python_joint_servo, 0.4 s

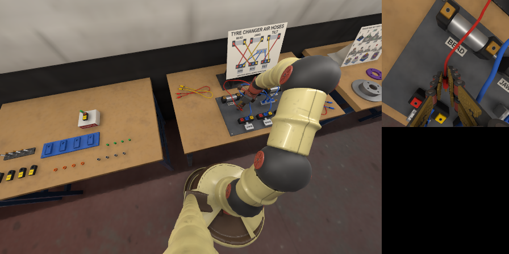R joints 8 22 33 85 9 37 101, 630 -60 54, 5 8 -100, 90 -44 1, 12. Torso joints 256. Base. Camera 39 202 865, 41 8 -91, 18 -98 0
arm.servo_j([0.143, 0.385, 0.584, 1.486, 0.149, 0.648, 1.765])
arm.gripper.move(0.012)
torso.move(0.256)
base.move(0.000, 0.000, 0.000)

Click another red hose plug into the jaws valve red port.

arm.servo_j([0.165, 0.319, 0.551, 1.511, 0.137, 0.728, 1.760])
arm.gripper.move(0.000)
